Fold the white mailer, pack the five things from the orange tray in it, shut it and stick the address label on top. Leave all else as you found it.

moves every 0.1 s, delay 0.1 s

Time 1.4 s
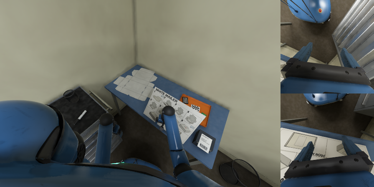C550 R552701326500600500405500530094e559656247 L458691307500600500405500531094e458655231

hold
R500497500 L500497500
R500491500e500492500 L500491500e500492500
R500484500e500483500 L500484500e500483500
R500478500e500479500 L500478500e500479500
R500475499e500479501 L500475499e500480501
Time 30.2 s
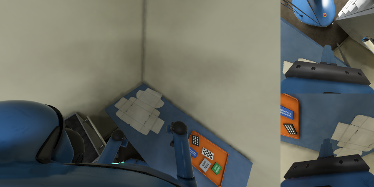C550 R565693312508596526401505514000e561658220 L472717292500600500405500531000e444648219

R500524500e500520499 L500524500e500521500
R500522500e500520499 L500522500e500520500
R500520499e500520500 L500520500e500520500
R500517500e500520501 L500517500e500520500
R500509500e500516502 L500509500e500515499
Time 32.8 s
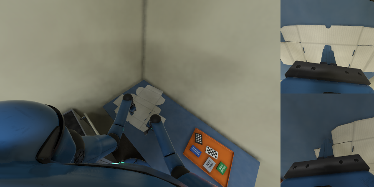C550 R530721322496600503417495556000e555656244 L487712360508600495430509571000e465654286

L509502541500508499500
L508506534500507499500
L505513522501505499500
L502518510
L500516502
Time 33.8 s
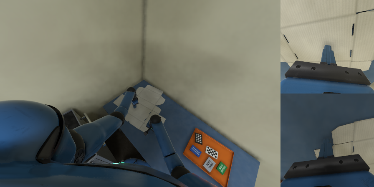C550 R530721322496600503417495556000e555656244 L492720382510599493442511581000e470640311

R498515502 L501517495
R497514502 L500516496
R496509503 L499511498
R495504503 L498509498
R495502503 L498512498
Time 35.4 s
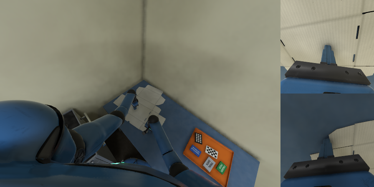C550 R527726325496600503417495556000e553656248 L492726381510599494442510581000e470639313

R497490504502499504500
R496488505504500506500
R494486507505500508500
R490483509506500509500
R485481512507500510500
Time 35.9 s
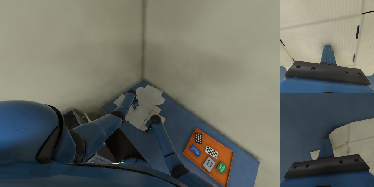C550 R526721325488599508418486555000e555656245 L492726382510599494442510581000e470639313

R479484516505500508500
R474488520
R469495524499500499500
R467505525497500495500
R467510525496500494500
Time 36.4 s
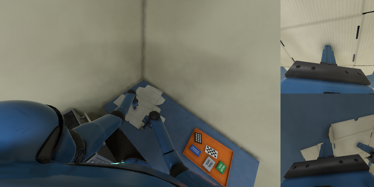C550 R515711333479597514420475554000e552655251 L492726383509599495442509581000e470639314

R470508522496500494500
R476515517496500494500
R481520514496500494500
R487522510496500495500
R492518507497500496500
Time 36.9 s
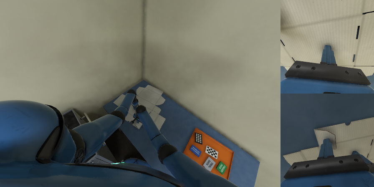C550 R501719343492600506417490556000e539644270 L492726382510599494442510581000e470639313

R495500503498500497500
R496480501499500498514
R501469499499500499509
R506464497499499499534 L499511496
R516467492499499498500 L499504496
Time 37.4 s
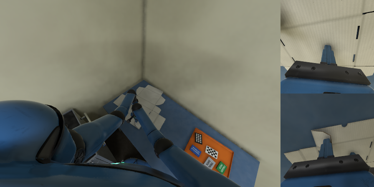C550 R498714343497600502417496556000e536641273 L492726381510599494442510581000e471639313

R525475487498500498537 L500496497
R526486485 L501488499
R521495486499500499500 L501482501
R511499491 L500488500
R504500497499500499500
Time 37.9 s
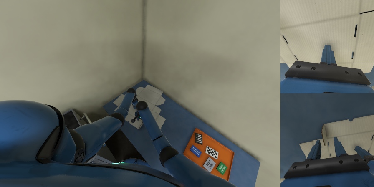C550 R509703336499600501417499555044e543648263 L492721380510599494442511581000e470641309

L500500500
hold
hold
hold
R500506499
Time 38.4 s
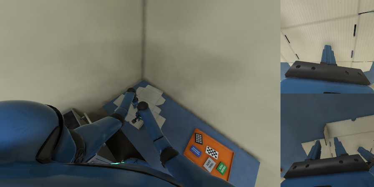C550 R510703335500600500417500555044e543648263 L493721380510599493442511581000e470641309

R499513499
R499517499
R500518500
R500517500
R500513500
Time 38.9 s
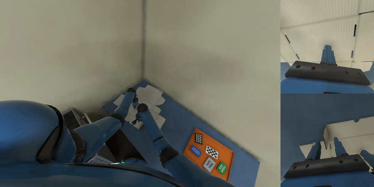C550 R510710335500600500417500555044e543648263 L493720380510599493442511581000e470641309

R500507500
hold
hold
R500499500500501500460
R500500500500501500460
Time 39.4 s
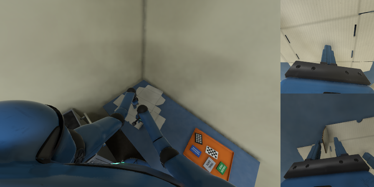C550 R510713335500600500417500556044e543648263 L493720380510599493442511581000e470641309

R500500500500500500460
hold
R500500499500500500465
hold
hold
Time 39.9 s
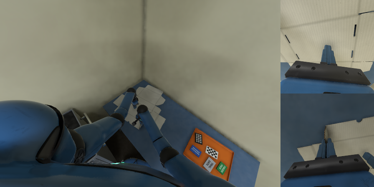C550 R510713335500600500417500556003e543648263 L492720380510599493442511581000e470641309

hold
hold
hold
R503501497500499500500 L501500497500499500500
R506501493500498500500 L503500492500498500500
R511501487500497500500 L507500485500497500500
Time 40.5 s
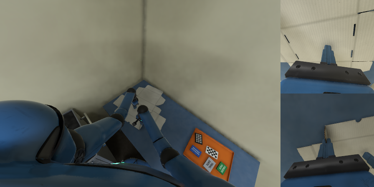C550 R511713334500600500417500555002e543648262 L493721379510599493441511580000e470642308

R516501482500496499500 L510499480500496500500
R519500479500496499500 L511499476500496500500
R520500479500495500500 L512499476500495500500
R519500479500495500500 L512500476500495500500
R519500479500495499500 L512500476500495500500
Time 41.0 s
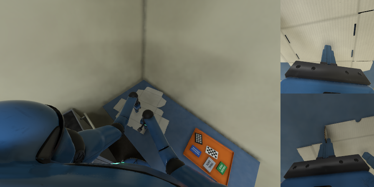C550 R520713325499600500412499548002e549654252 L499720368511599495434511575000e470649297

R519501479499495499500 L511500475499495500500
R519501479499495500500 L511500475499495500500
R519501479500496500500 L512500476500495500500
R519501479500496499500 L511500476500495500500
R519501480500495499500 L511500476500495499500
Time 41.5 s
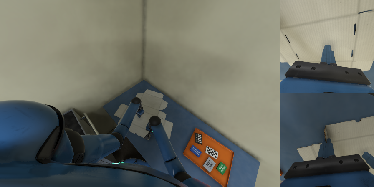C550 R530713313499600500408499539002e556657239 L505720354511599495427511568000e469654284

R517501482500495499500 L510500478500496499500
R513501487500497499500 L507500484500497500500
R508501492500499500528 L505500490
R504501497 L502500496499499500500
L501500499
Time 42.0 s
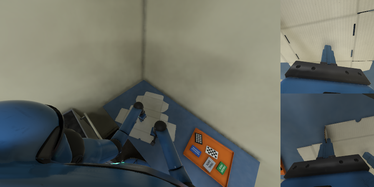C550 R537713306499600500406499533002e559659229 L509720345511599496424511563000e468656276

R500501500500500499500
hold
hold
hold
hold
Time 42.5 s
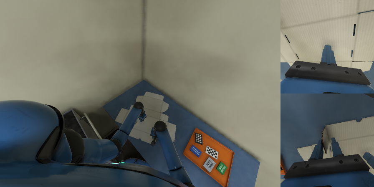C550 R538713305500600500406500533030e559659229 L509720344511599496423512563000e468656276

R504499510
R508499522
R514499533500500500503 L499500501
R519500539500500500487
R527501540500500501500 L500499500
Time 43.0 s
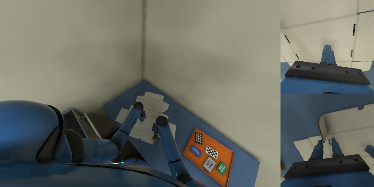C550 R542713317500600500406500533030e558658237 L509720345511599496423512563000e468656276

R534502538500500501478
R538502536501500501500
R539503535501500501484
R538504533501500501500
R535506530
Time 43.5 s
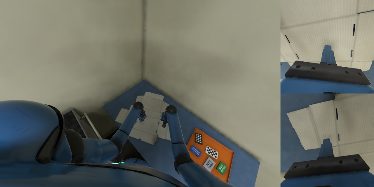C550 R562715338497600500406497533000e561653256 L509720345511599496423512563000e468656276

R533509526501500501500
R530510522
R524509517501500500500
R517506511501500500500
R509503505
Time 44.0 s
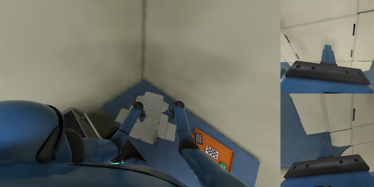C550 R578720350495600501406495533000e568645271 L509720344511599496423512563000e467656276

hold
hold
R498509501 L501509500
R496517503501499500500 L502517499
R495515503 L501516499
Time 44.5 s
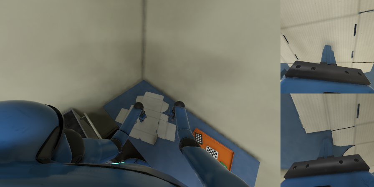C550 R579723351495600502406495533000e569643274 L509723345511599496423512563000e468656276

R495510502 L499512500
R494504502 L499509499
R493502502 L499512498
R495502503
hold
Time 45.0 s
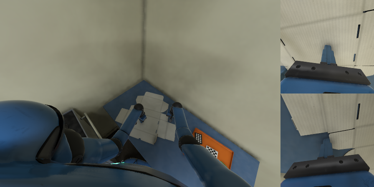C550 R577727353496600502405495532000e568642278 L510726346511599496423511563000e468656278

hold
R498501503 L498512498
R497500503
R497499503
R497498503 L498512497
R497494503501500502500
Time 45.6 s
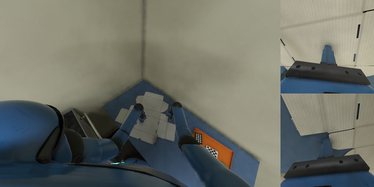C550 R576726353496600502405495532000e568642277 L509726345511599496423511563000e468656278

R496490503503500504500
R495487504506500506500
R493485504507499508500
R488483506508499509500
R483482508509499510500
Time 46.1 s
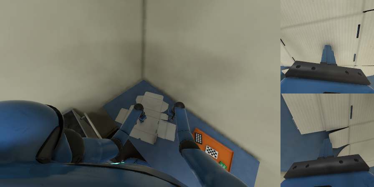C550 R575721353488599509406486531000e568646272 L509726345511599496423511563000e468656278

R476485509508499508500
R470489511505500503500
R464496512501500498500
R460504513498500495500
R463504515498501494500
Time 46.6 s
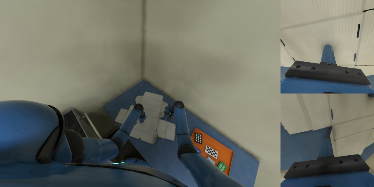C550 R563712358481596519407476529000e565648268 L509726346511599497423511563000e468656278

R467508512498501494500
R472515510495501494500
R477520509493501495500
R484521508495500495500
R490517506497500495500
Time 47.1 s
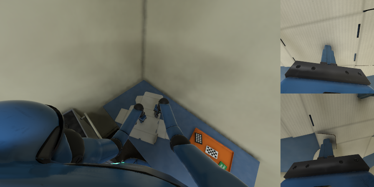C550 R546719363493599512406490532000e556640280 L509726345511599496423511563000e468656278

R493499502
R495480500
R496473499
R496474500 L498511498
R497485501 L499502499
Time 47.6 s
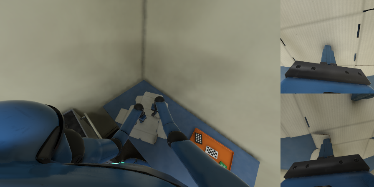C550 R542715364498600510405495532000e553639281 L509726345511599496423511563000e468656278

R499496501 L497493501500499500500
R498501497499499500500 L491488510500497500500
R495501491500497501500 L483486518500496501500
R491501483500494501500 L475486527500494501500
R487502477499492501500 L469488534500492502500
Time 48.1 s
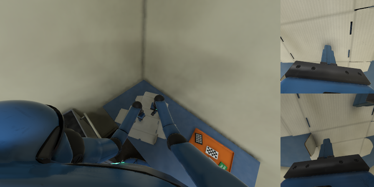C550 R540711361497600509405494530000e553641277 L505722348511599496421511560000e468656278

R485505475499491502500 L468492539500491502500
R484508477499490502500 L470498540500491502500
R485511479499489502500 L470500541500492502500
R486513480499490502500 L469500541500492502500
R487513480499491502500 L470500538501491503500
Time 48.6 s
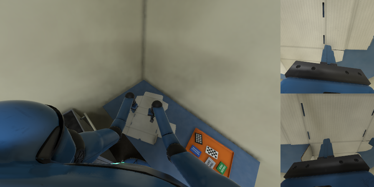C550 R532714349492599507401492512000e552648267 L488718370508600497412509547000e467650294

R488512482500491502500 L472502534501492503500
R491509487500493502500 L478505525500493502500
R495507492500496501500 L485508515500494501500
R498512495 L494514506
R499517497 L502517500
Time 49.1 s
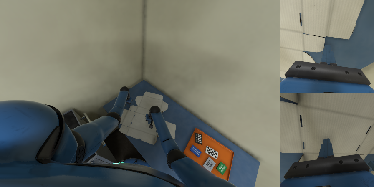C550 R526720341489599505401489498000e552650261 L475721386505600498406506533000e464640311

R499514498 L506514498
R500510498 L506509497
R500509498 L506504498
R500512498 L506502498
L505502498
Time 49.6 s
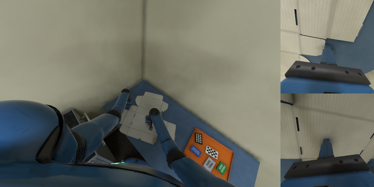C550 R526726340489599505401489498000e551650262 L477727386505600499406505533000e465638314

R500512498 L505502498
hold
hold
R501512496 L504500498
R503511495 L504500499
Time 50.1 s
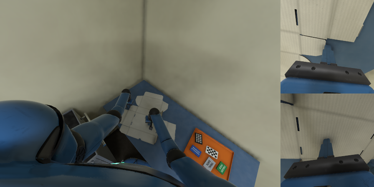C550 R527726340489599504401489498000e552650263 L477727386504600499406504533000e466639314

L503500499
L503498499
L503494499500500497500
R502511496499500500500 L504491499500500495500
L505488498500500492500
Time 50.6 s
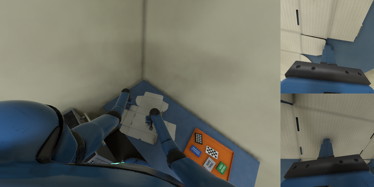C550 R527726340488599505401488498000e552650261 L477725386506600499406506533000e465640312

L507486497501501490500
L512484496501501488500
L517483494500501487500
R502511496 L524486491501501489500
L530490489502501494500
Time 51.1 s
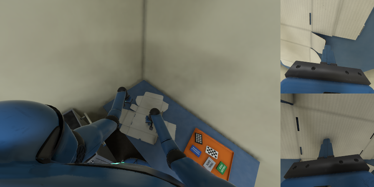C550 R527726340488599505401488498000e552650262 L481716385524597501408522534000e462644307

L537496485501500500500
L541504483501500505500
L541514483501500506500
L539524484499500506500
L531534487497499508500
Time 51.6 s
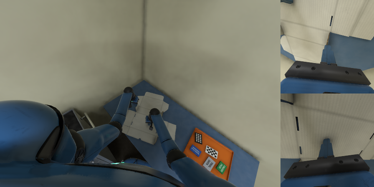C550 R527726341488599506401488498000e552650263 L498708381522597507408519535000e468648300

L521539491497499510500
L509538496499500510500
L508521499501500506500
L505502498
L502485497500500501500
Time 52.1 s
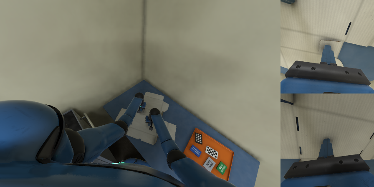C550 R527726339488599504401488498000e552650261 L510723374508600505406506533000e476646299

L498472495499500501500
L493467491
L482473482
R502511497 L472483474498500501500
L465494471
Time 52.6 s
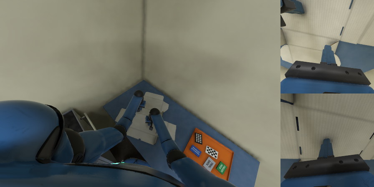C550 R526726340488599504401488498000e552650262 L506709369507600505406505533000e472650293

L462502472498500500500
L460508472498500500500
L458510473498500501500
L458511474498500501500
L459511474498500501500
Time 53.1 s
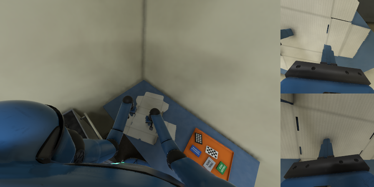C550 R527726340488599505401488498000e552650262 L485709353506600502406505533000e463657275

L460510474
L461510474498500501500
L465514477
L470518481499500501500
L478517486499500501500
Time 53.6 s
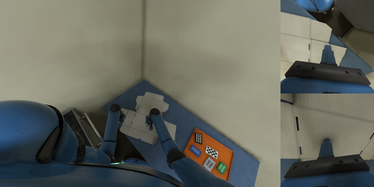C550 R527726340488599505401488498000e552650262 L463715338506600500406506533000e458659259

L488515492
L497516496499500501500
L503518498
L506516499
L506510500
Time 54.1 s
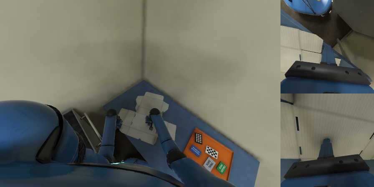C550 R527726340488599505401488498000e552650262 L457724333505600498406505533000e458659255

L506505500
L506502500
L505502499
L504501500
hold
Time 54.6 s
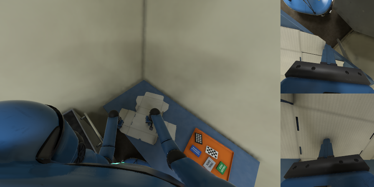C550 R527726340488599505401488498000e552650262 L459727332504600499406504533000e459659255

hold
R502512497
R503512497 L503500500
L503499500
L503498500
L503494500499500497500
L504490500498500495500
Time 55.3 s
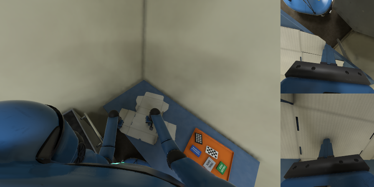C550 R527726340488599504401488498000e552650262 L459726332504600499406504533000e459659254

L505488500497500493500
L508486499497500491500
L512484497496500490500
L518483496496500489500
L525485494497500491500
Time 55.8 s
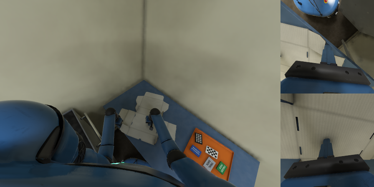C550 R527726340488599504401488498000e553650262 L462719331517598494407518532000e459659256

L532488492498500495500
L537495490500500501500
L536497490502500505500
L534502490502500506500
L533508490501500505500
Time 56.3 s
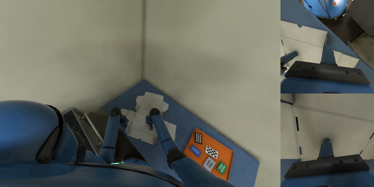C550 R527726340488599504401488498000e552650262 L477713326520598494408521532000e458659251

L529516492502500506500
L523521494502500507500
L516523496502500506500
L510519498502500504500
L504502498501500502500
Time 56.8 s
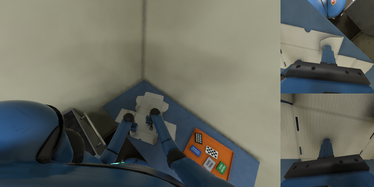C550 R527726340488599504401488498000e552650262 L491721321507600498406507533000e455659250

L501484498
L497474494
L492472488499500501500
L483483481500500502500
L474497477500500502500
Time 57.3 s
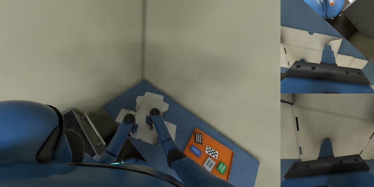C550 R527726340488599504401488498000e552650262 L490713317504600499406505533000e454658247

L470505483500500502500
L470508492500500503500
L477506501
L484504504500500502500
L492502504
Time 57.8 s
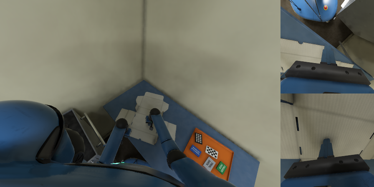C550 R527726340488599505401488498000e552650262 L476714310501600500405501533000e451656235

hold
hold
hold
hold
L501501502
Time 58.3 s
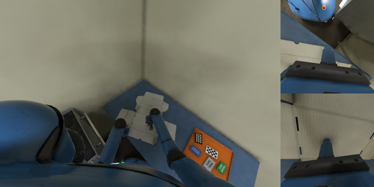C550 R527726340488599505401488498000e552650262 L474714311500600500405500533000e452656235

L501501504
hold
hold
hold
R502513497 L504498507
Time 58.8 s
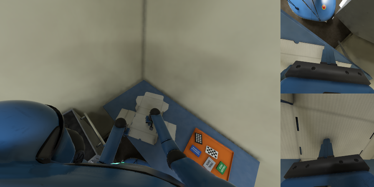C550 R527726340488599504401488498000e552650262 L474714311500600500405500533000e452656235

R501513496 L508494512
L508489515
L506487518
L507488522
L508489525
